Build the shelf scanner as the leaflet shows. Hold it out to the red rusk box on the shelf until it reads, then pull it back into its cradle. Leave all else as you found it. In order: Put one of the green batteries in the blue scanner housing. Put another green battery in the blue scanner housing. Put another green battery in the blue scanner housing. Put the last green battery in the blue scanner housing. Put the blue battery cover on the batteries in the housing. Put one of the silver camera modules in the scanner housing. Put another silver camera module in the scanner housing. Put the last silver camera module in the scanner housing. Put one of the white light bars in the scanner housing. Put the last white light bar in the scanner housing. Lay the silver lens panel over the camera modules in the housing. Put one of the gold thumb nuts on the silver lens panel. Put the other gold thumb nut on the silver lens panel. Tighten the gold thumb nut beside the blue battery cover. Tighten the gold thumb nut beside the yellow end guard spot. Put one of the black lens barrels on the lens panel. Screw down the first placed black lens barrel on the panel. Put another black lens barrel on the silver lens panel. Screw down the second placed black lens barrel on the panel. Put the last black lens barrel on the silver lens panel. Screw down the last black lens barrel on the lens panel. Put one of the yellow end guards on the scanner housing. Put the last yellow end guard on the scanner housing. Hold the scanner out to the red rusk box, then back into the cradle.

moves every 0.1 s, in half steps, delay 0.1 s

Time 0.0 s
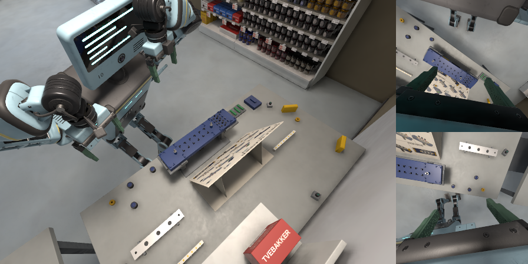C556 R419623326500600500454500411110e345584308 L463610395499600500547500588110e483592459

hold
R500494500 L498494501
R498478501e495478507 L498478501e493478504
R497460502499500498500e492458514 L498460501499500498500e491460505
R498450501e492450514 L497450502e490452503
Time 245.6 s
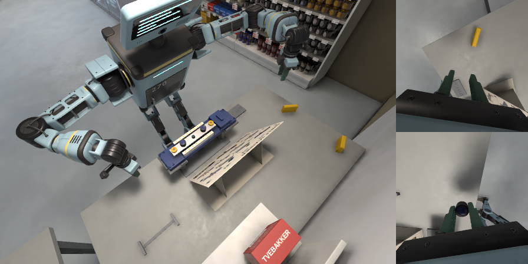C556 R415694330500600500410500544029e340633346 L598664441500600500504500400036e569618511

R579426540503420500500
R583430541500418500500
R586438543500416500500
R591446544501416498500
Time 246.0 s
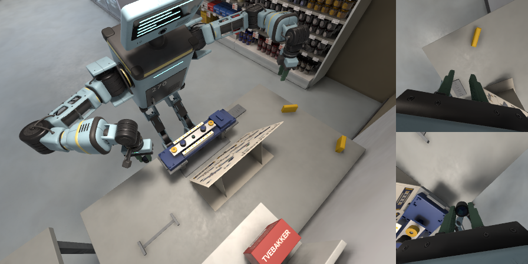C556 R432678338500600500401500483029e356626336 L598664441500600500504500400036e569619511

R595456548501414498500e605468470
R598468550500414500500e614472478
R601480550500416500500e618476486
R603492552501418498500e617486493
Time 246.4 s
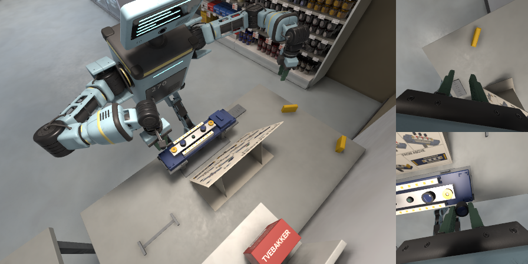C556 R453668349500600500432500427029e379620330 L598664441500600500504500400036e569618511

R603496552501420498500e618490502
R594506547501428498500
R582516539500438497500
R557524529500456497500
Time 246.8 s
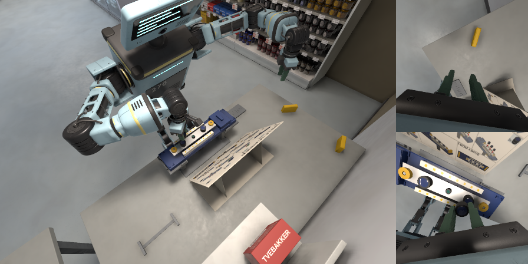C556 R472667358499600500478500402029e404618330 L598664441500600500504500400036e569619511

R528528516500478500500
R509522505500492500500
hold
R498502499
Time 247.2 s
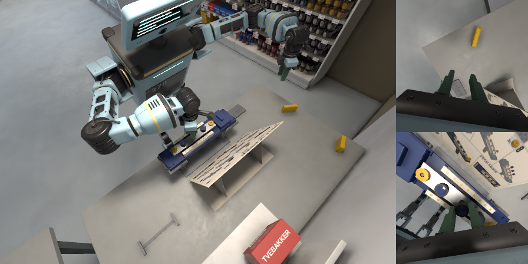C556 R483672364499600500506500400029e413621331 L598664441500600500504500400036e569619511

hold
hold
R497504500
R494510501
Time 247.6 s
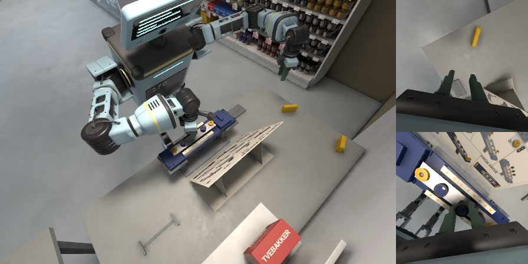C556 R482672364500600500506500400029e413621331 L598664441500600500504500400036e569619511

R497514500
R503514500
R506512499
R503512500
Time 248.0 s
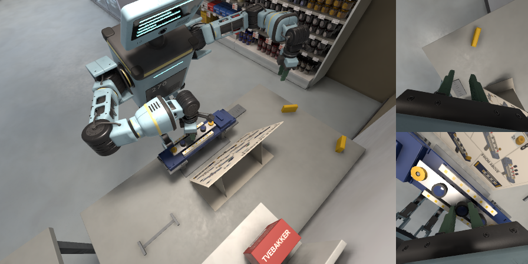C556 R482675364500600500506500400029e413622331 L598664441500600500504500400036e569619511

R500508500
hold
hold
R498502499500548500500
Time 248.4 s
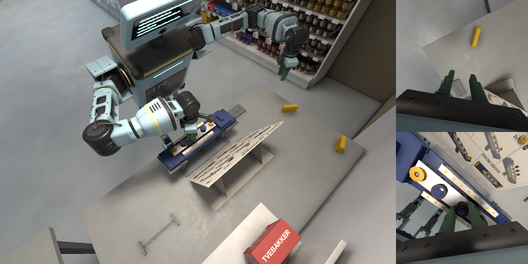C556 R482676364500600500506500400029e413623331 L598664441500600500504500400036e569619511

R498502499500596500500e499490502
R498502499500614500500
R498502499500614500500
R498502499502614501500e499488502
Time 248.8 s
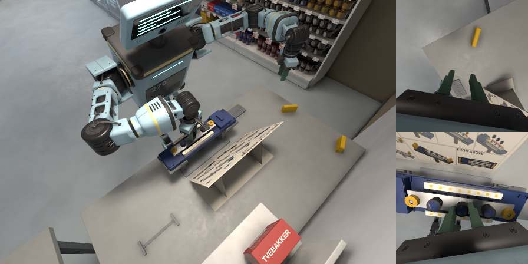C556 R482676364500600500443500418029e413622331 L598664441500600500504500400036e569618511

R498502499502614501500
R498502499500614500500
R498502499500614500500e500486503
R498502499502614501500
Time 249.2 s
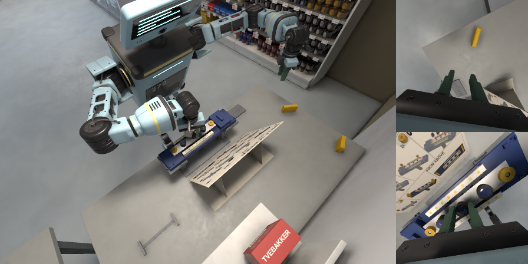C556 R482676364500600500401500489029e412620331 L598664441500600500504500400036e569618511

R498502499502614501500
R498502499502614501500
R498502499502614501500e499486502
R498502499502614501500
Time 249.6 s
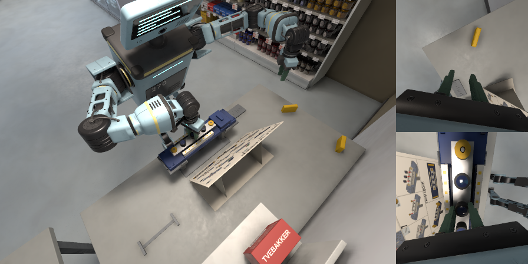C556 R482676364501600500427500568029e412617332 L598664441500600500504500400036e569618511

R498502499500614503500
R498502499500614503500e503482505
R498502499502614501500
R498502499502612501500
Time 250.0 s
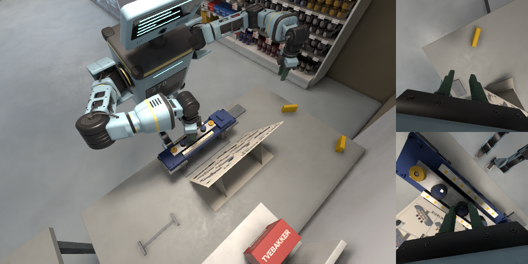C556 R482676364500600500493500600029e412614333 L598664441500600500504500400036e569618511

R498502499502614501500
R498502499502614501500e499482504
R498502499502614501500
R498502499502614501500
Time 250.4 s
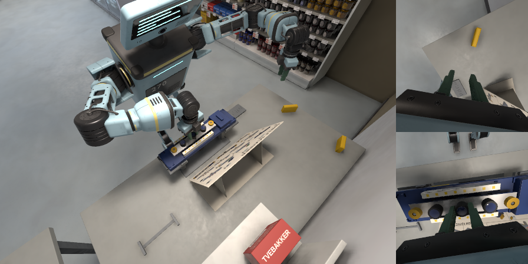C556 R482676364500600499577500563029e413610333 L598664441500600500504500400036e569618511

R498502499502614501500
R498502499502614501500e502482507
R498502499502614501500
R498502499500614500500
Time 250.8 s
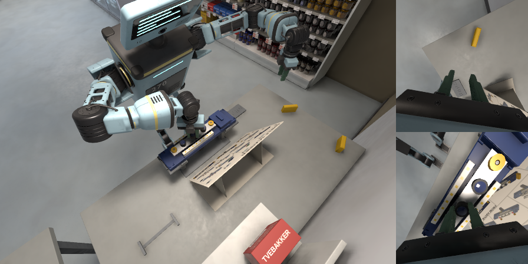C556 R482676364500600500599500483029e413607335 L598665441500600500504500400036e569618511

R498502499500606500500e501478508
R498502499502566501500
hold
R498502499500504500500
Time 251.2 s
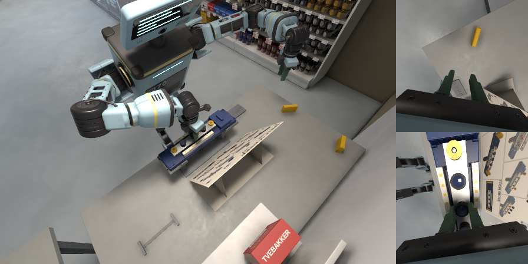C556 R482676364500600500571500429029e413603336 L598664442500600500504500400036e569618511

hold
hold
R498500499500474500510
R498500499500446500500
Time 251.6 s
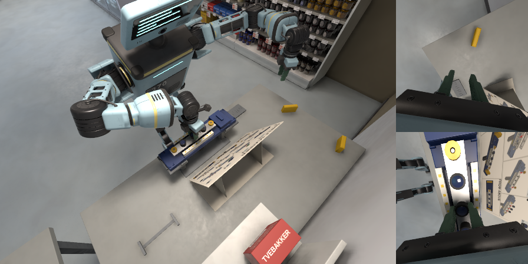C556 R482676364500600500570500429029e413603336 L598664441500600500504500400036e569618511

R500498500500416500500
R500500500500394500500
R500500500500384500500e498518493
R500500500500384500500
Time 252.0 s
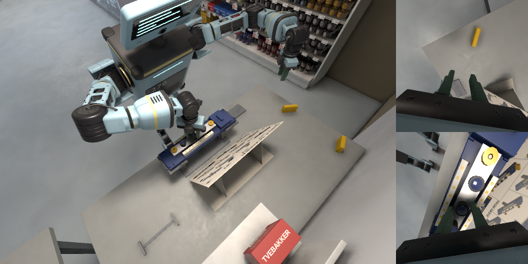C556 R482677364500600500599500490039e413606335 L598664441500600500504500400036e569618511

R503498500501382498500
R500500500501382498500e501518496
R500500500500384500500
R500500500500382500500
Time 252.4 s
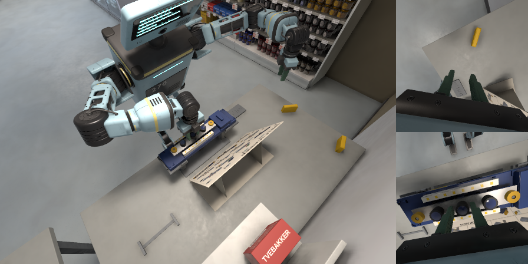C556 R482676363500600500571500570039e412610333 L598664441500600500504500400036e569618511

R500500500500382500500e498512496
R500502500501382498500
R500500500501384498500
R500500500498384499500e498512496
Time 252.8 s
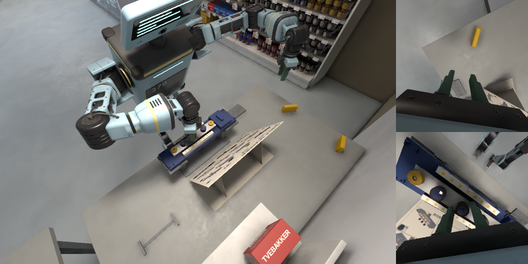C556 R482676364500600500491500600039e412614333 L598664441500600500504500400036e569619511

R500500500498382499500
R500500500500382500500
R500502500500384500500e500512497
R500500500501384498500
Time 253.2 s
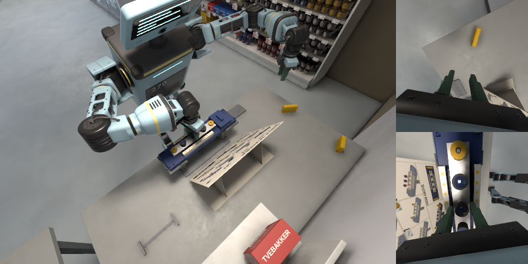C556 R482676364500600500417500556039e412617332 L598664441500600500504500400036e569618511

R500500500500382500500
R500500500500382500500e501510498
R500502500500382500500
R500500500500382500500
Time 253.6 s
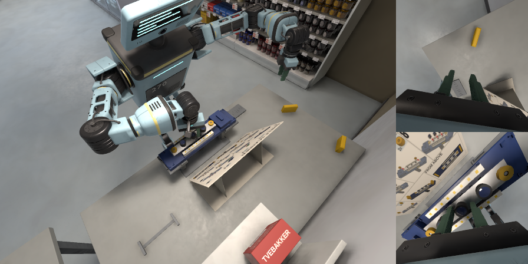C556 R482676364500600500404500472039e412619331 L598664441500600500504500400036e569619511

R500500500500384500500e503508500
R500500500500392500500
R500500500500432500500
R500500500500476500500
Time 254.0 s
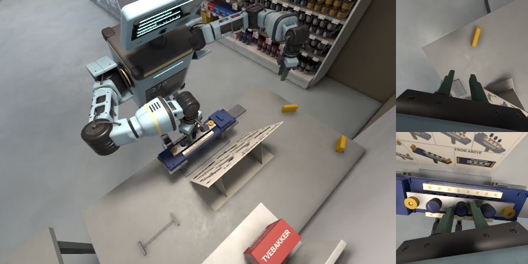C556 R482676364500600500454500411039e413622331 L598664441500600500504500400036e569619511

R500500500500496500500
R500500500
R500500500500500500462
hold
hold
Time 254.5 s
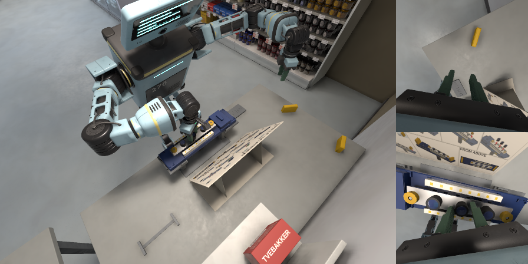C556 R482676364500600500459500409037e413622331 L598664441500600500504500400036e569619511

hold
R498500499500508500500
R498502499500548500500
R498502499500590500500e499490502
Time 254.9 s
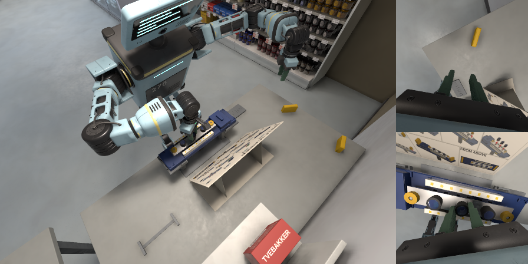C556 R482676364500600500457500410029e413622331 L598664441500600500504500400036e569619511

R500502497500610500500
R500502497499612502500
R500502497499614502500e499486502
R498502499502614501500
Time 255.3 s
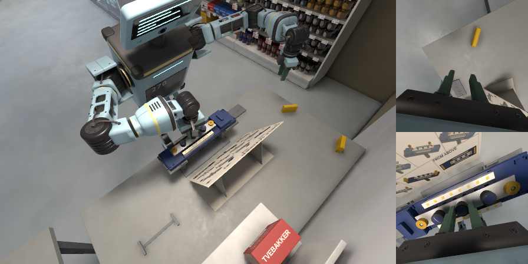C556 R482676364500600500407500462029e413620331 L598664442500600500504500400036e569618511

R498502499500614503500
R498502499500614503500e503488503
R498502499502614501500
R498502499500612503500
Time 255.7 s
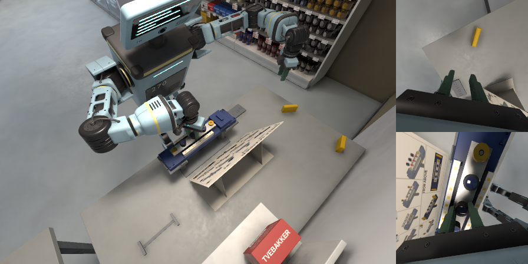C556 R482676364501600500411501545029e412618332 L598665441500600500504500400036e569618511

R498502499500612503500e503486503
R498502499502614501500
R498502499502614501500e497484503
R498502499502612501500
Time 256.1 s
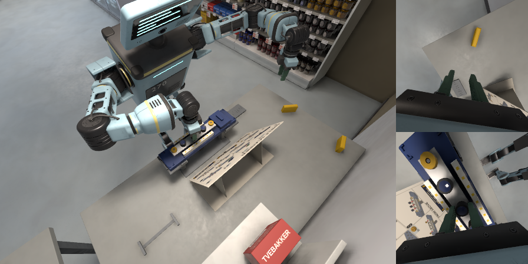C556 R482676364501600500474501597029e412615332 L598664441500600500504500400036e569618511

R498502499502612501500
R498502499502612501500e503484505
R498502499502612501500
R498502499502612501500
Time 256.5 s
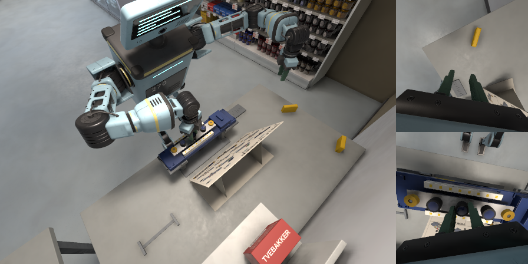C556 R482676364500600499555501583029e413612333 L598664441500600500504500400036e569618511

R498502499502612501500e499484504
R498502499503614500500
R498502499502614501500
R498502499502612501500
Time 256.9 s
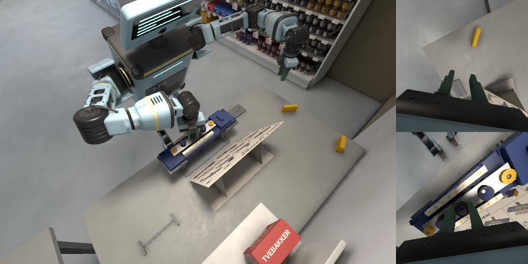C556 R482677364500600500599500514029e413608334 L598665442500600500504500400036e569618511

R498502499500612500500e499478507
R498502499500604500500
R498502499500566500500
R498502499500524500500
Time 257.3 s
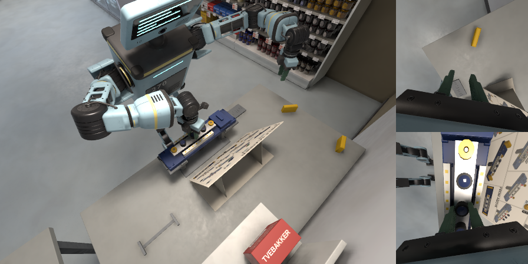C556 R482677364500600500583500444029e413604336 L598664441500600500504500400036e569618511

hold
hold
R498502499500474500510
R498500499500446500500
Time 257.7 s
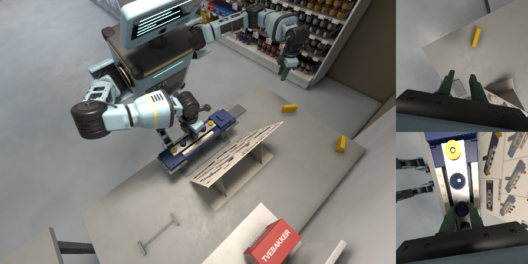C556 R482677364500600500570500429029e413604336 L598664441500600500504500400036e569618511

R500500500500416500500
R502498501500394500500e501514496
R502500501500384500500
R500500500500384500500
